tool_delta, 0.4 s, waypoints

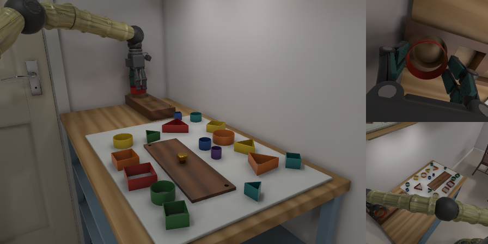R -221 261 1323, 0 100 0, 47 0 -88, 77. Base. Camera 358, -1 32 95, 100 2 0

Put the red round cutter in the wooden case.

R504506515500500500497 B500500500
